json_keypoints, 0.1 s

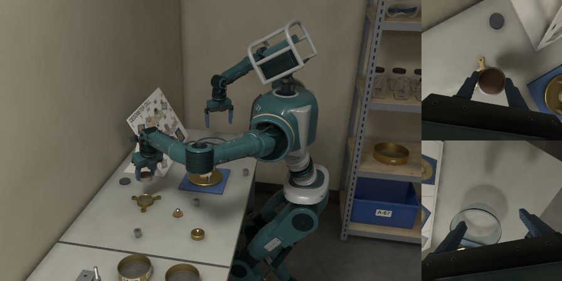R 369 -234 141, 0 0 -100, -75 -66 0, 110. L 517 281 121, 27 -19 -94, -60 -80 -1, 54. Base. Camera -175 1576 989, 28 -85 -45, -95 -30 -1
{"right": {"points": [368.9, -234.7, 260.7, 417.9, -191.8, 140.8, 319.8, -277.1, 140.7]}, "left": {"points": [484.6, 304.9, 233.7, 495.1, 251.6, 120.4, 539.4, 311.4, 120.8]}, "base": [0.0, 0.0, 0.000]}

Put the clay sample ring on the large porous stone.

{"right": {"points": [369.0, -234.9, 260.8, 418.0, -192.0, 140.8, 319.9, -277.3, 140.7]}, "left": {"points": [452.9, 265.7, 234.8, 462.4, 214.9, 121.7, 504.1, 264.6, 121.5]}, "base": [-0.2, -0.1, 0.000]}
